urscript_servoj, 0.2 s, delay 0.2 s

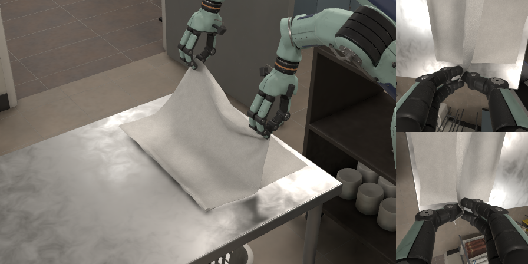R joints 11 49 5 55 -30 72 -71, 802 -327 189, 25 21 -95, 67 67 33, 0, tips 0 -9 174, 15 6 173, -15 7 173. L joints -12 44 33 103 143 -82 -35, 550 3 182, 22 21 -95, -68 -67 -30, 0, tips 0 8 174, 15 -7 174, -15 -5 173. Torso joints 585. Camera 483 1478 1191, 14 -81 -57, -99 -17 0
servoj([0.1942, 0.8542, 0.0924, 0.9639, -0.5282, 1.2483, -1.2415]) # right
rq_move(255) # right
set_thumb([0.000, -0.009, 0.174]) # right
set_index([0.015, 0.006, 0.173]) # right
set_middle([-0.015, 0.007, 0.173]) # right
servoj([-0.2150, 0.7605, 0.5691, 1.8049, 2.4938, -1.4325, -0.6186]) # left
rq_move(255) # left
set_thumb([0.000, 0.008, 0.174]) # left
set_index([0.015, -0.007, 0.174]) # left
set_middle([-0.015, -0.005, 0.173]) # left
set_torso([0.585])

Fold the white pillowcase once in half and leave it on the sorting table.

servoj([0.2709, 0.8709, 0.1238, 1.0252, -0.4773, 1.1383, -1.2646]) # right
set_thumb([0.000, 0.000, 0.170]) # right
set_index([0.015, -0.002, 0.169]) # right
set_middle([-0.015, -0.002, 0.169]) # right
servoj([-0.3014, 0.8286, 0.5311, 1.8549, 2.4200, -1.3945, -0.4782]) # left
set_thumb([0.000, -0.001, 0.170]) # left
set_index([0.015, 0.002, 0.169]) # left
set_middle([-0.015, 0.001, 0.170]) # left
